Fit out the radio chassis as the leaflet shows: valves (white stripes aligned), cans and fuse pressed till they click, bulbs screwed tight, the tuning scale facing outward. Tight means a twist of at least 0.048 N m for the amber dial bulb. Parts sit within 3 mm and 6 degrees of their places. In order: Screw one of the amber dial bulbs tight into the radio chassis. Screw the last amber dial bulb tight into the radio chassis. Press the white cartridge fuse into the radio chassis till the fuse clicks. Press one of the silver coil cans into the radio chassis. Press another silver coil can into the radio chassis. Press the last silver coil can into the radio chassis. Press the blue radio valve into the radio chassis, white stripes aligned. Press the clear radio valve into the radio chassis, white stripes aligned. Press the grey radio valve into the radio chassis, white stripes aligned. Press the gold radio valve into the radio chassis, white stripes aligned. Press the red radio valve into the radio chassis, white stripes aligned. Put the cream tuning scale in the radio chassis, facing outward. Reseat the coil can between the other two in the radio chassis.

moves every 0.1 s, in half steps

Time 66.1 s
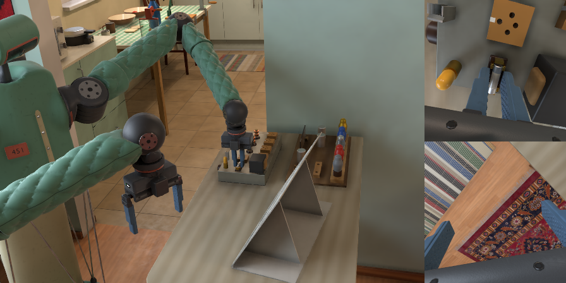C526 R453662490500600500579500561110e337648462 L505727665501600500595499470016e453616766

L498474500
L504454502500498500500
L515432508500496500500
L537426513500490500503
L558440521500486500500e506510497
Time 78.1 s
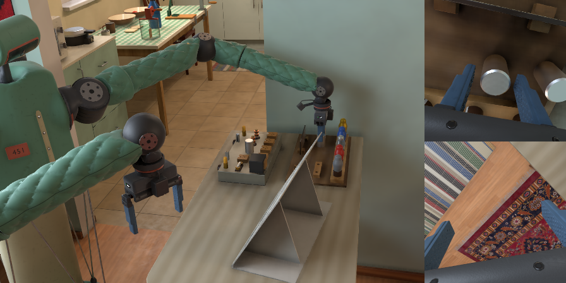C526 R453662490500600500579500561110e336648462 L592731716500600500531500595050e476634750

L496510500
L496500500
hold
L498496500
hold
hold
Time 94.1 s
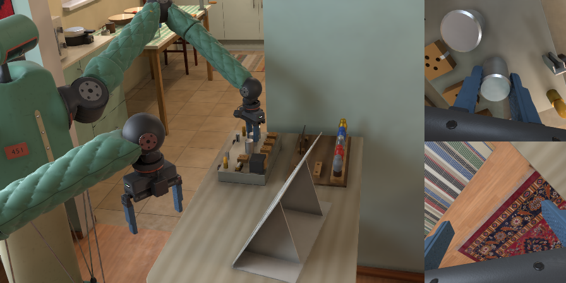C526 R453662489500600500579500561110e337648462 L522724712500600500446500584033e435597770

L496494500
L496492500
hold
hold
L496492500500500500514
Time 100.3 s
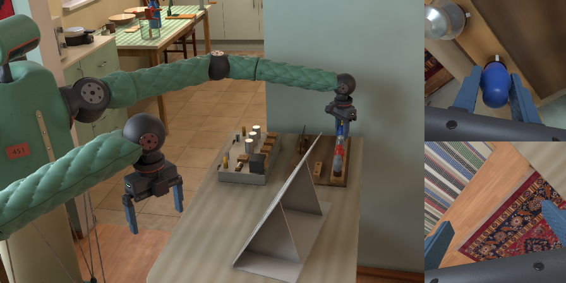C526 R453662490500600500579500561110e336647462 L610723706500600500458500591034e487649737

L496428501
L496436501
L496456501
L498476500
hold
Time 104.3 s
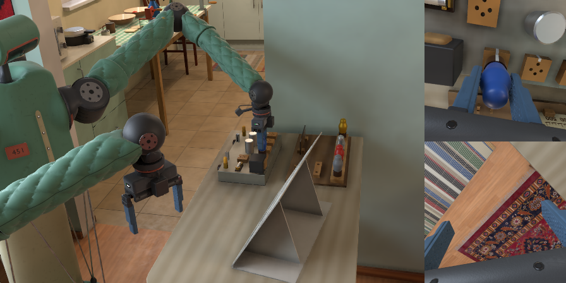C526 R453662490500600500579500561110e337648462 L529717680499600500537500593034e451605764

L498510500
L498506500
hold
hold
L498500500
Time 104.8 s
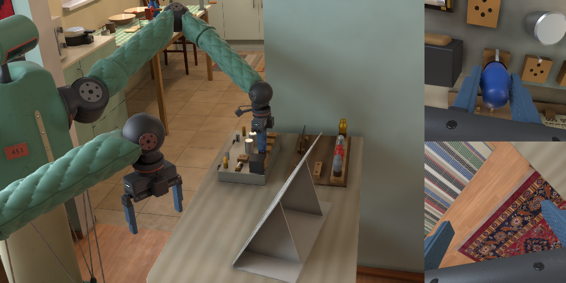C526 R453662490500600500579500561110e337648462 L529717680499600500537500593034e451606764

L498494500
hold
hold
hold
L498494500500500498514
L498494500500500498513
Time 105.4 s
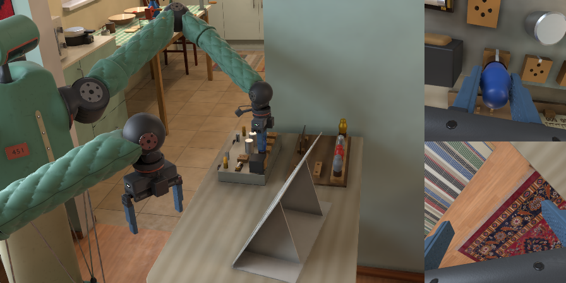C526 R453662490500600500579500561110e337648462 L529717680500600500537500593037e451605764

hold
hold
L498488502
L498474502
L502456500
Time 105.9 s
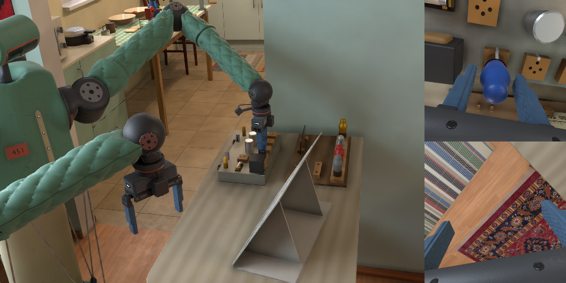C526 R453662490500600500579500561110e337648462 L529715680500600500537500593047e450604764

L510442497500502500500
L535442490500504500500
L567456482500508500500
L596474475500510500504
L614490474500514500500
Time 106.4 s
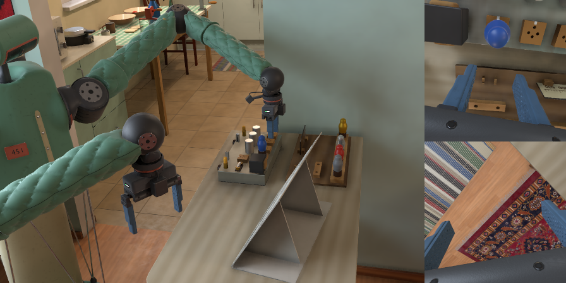C526 R453662489500600500579500561110e337648462 L542703677500600500542500591047e456609761

L622498479500516500500
L620500489500518498500
L623498501500518498500
L619498515500518498500
L619500529500518498500
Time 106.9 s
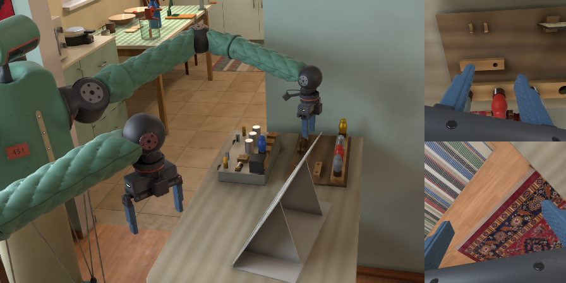C526 R453662490500600500579500561110e336648462 L575704675499600499555501583051e474627751

L618502541500518498500
L611506546500514498500
L598512542502510496500
L574518533502508496500
L542520521
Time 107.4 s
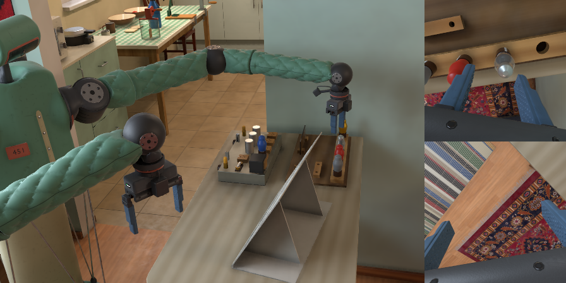C526 R453662489500600500579500561110e336648462 L602707685499600499565501576051e486646738

L517514512
L503504506
hold
hold
hold
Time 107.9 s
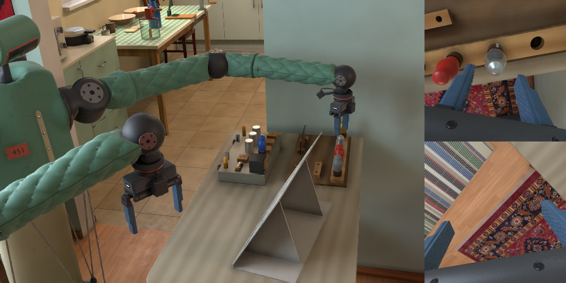C526 R453661489500600500579500561110e336648462 L605710687500600500565500576051e487648737

L496512500
L496530501500502500500
L496550501
L496558501
L496554500
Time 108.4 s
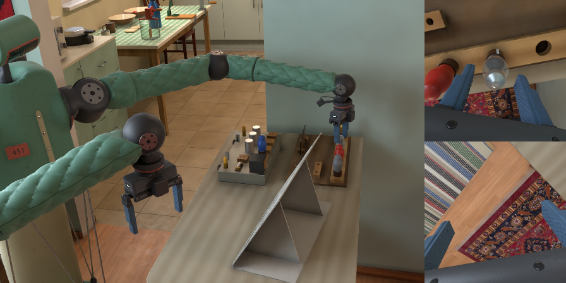C526 R453662489500600500579500561110e336648462 L605720687500600500566500575051e488650736

L496540501500500498473
L496520501
L496504501
hold
hold
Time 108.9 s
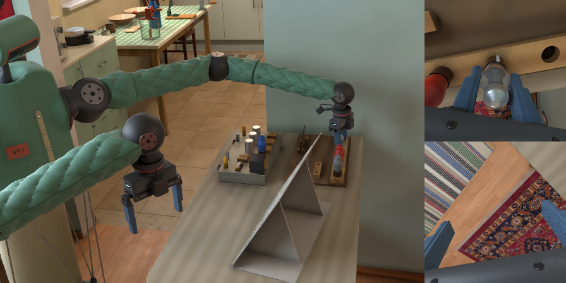C526 R453662489500600500579500561110e336648462 L605726687500600500566500575034e488651736

hold
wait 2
L498496500
L498486500
L498470500
L496442501
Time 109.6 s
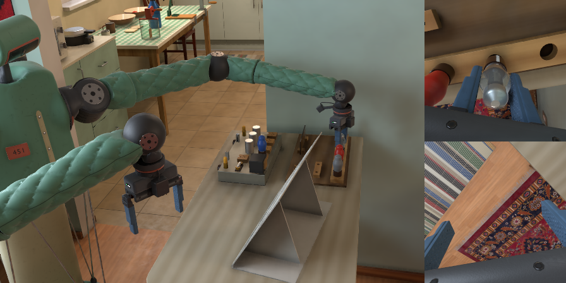C526 R453662490500600500579500561110e336648462 L605723686500600500566500575034e488650736

L496426501
L496434501
L496456501
L498476502
hold
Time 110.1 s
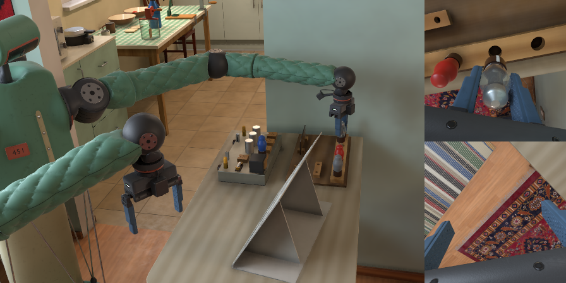C526 R453662489500600500579500561110e336648462 L605711687500600500566500575034e487648737

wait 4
L496494501
hold
hold
hold
L488482501
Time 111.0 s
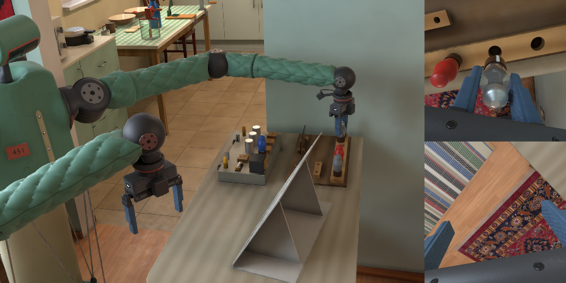C526 R453662489500600500579500561110e336648462 L605711687500600500566500575034e487648737

L474468499500498500500
L442454497500496500500
L410450495500492500500e460440545
L386450494498490500500e449430554
L374456493498488500500
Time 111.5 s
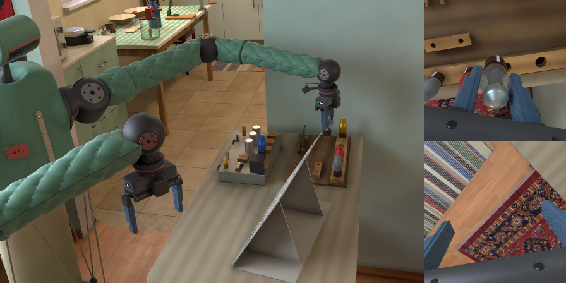C526 R453661490500600500579500561110e336648462 L588702686501600501562499579034e477632748

L370462490498486502500
L368464490498484502500
L368462490498484502500
L368462490500484502500
L366462492500484502500
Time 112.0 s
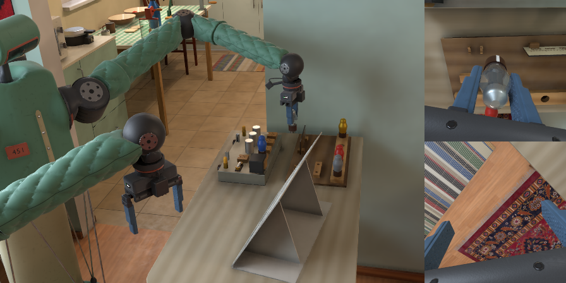C526 R453662490500600500579500561110e336648462 L555693683501600500550499586034e457610761

L368462490500482502500
L368462490498482502500
L372466490498484502500
L382482492500488502500
L396502493500490502500e460482513
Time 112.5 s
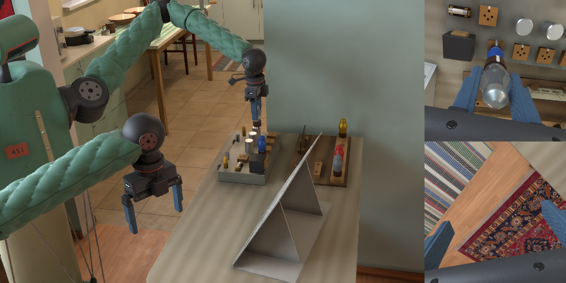C526 R453661490500600500579500561110e337648462 L522686680501600500537499593034e437596769

L420536494500490502500e485498506
L448566496500492500500
L472590499500494500500
L488600501
L494576499498498500500
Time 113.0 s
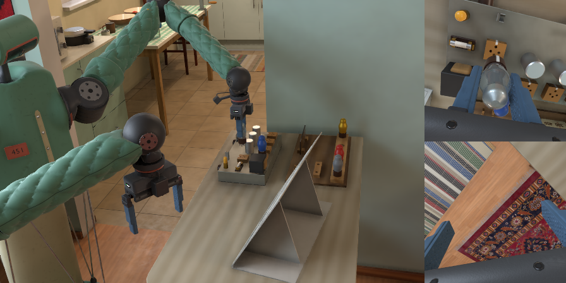C526 R453662490500600500579500561110e337648462 L510705680500600500531500595034e437596769

L496546500
L496516500
hold
hold
L498498502
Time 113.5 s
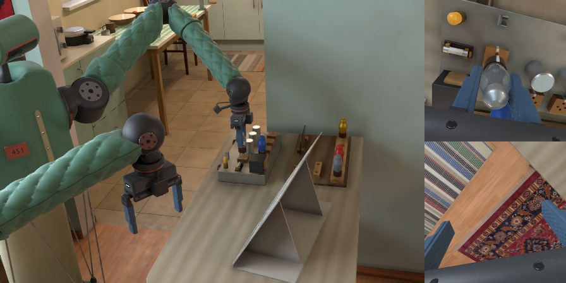C526 R453661489500600500579500561110e337648462 L510711679500600500531500595034e439598768

hold
L498504500502498500500
L498508500
L498512500
L498514502500500500500
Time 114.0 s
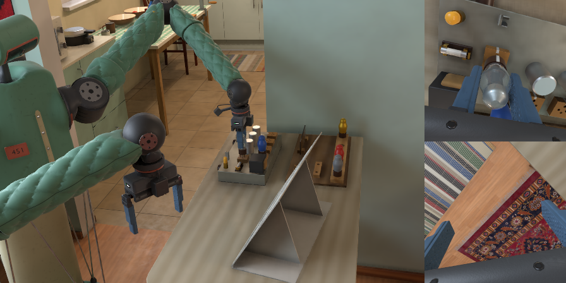C526 R453662489500600500579500561110e337648462 L510714679500600501530499595034e441598767

L498514502
L498512500
L498512500
L496510500
L496508501
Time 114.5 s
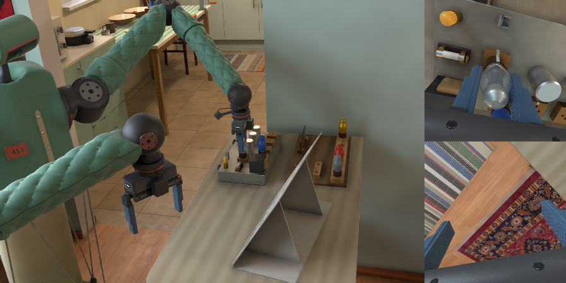C526 R453661490500600500579500561110e337648462 L510717679500600501530499595034e442599767

hold
hold
L496500500
L496496500
L496494500
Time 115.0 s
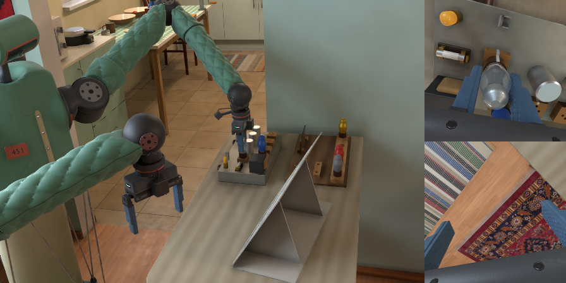C526 R453662490500600500579500561110e337648462 L510717679500600500530500595034e442599767

hold
hold
L496494501500500500515
L496494501500500500513
hold
hold
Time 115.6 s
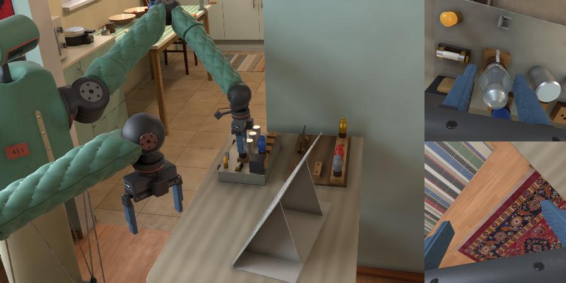C526 R453661489500600500579500561110e337648462 L510717679500600501530500595047e442599767

L498496500
Le514516500
L498490500
L498474502
L500448500
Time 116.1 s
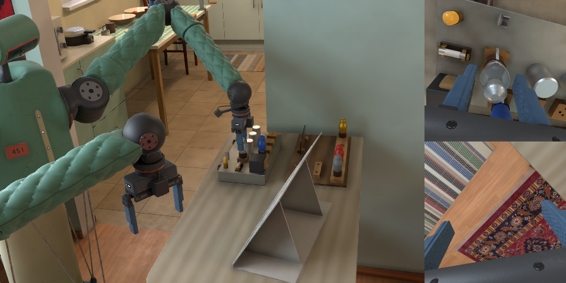C526 R453662490500600500579500561110e337647462 L510714680500600501530500595047e441599768

L506420497
L523410491
L544422483
L570452472
L595480463e587556468
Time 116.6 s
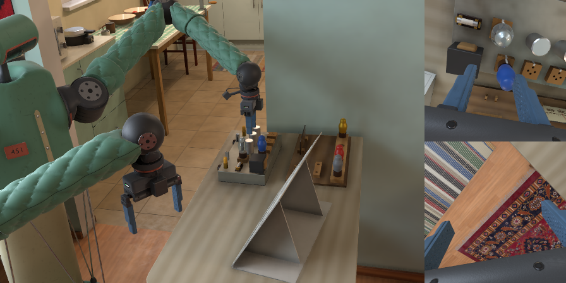C526 R453661489500600500579500561110e337648462 L522696675500600500530500595047e442598767

L612500457500502500505e602574460
L616508456
L618510454500502498504
L617512454
L614512456
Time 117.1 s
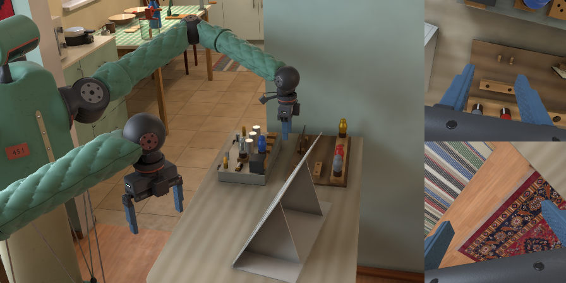C526 R453662489500600500579500561110e337648462 L553700663499600500531500595051e466617756

L616512456
L616514456
L616516456500502498500
L610518459
L601522462
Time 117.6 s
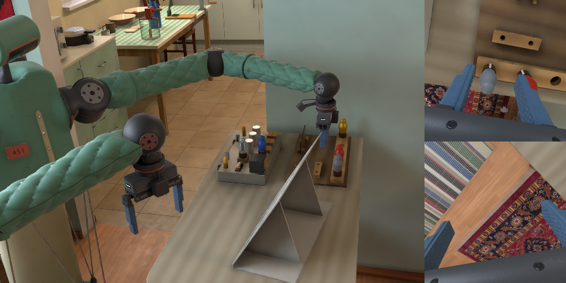C526 R453662490500600500579500561110e336648462 L584705652499600500532501595051e487646738

L578526469
L545526481
L519520494e519534462
L504506500
hold
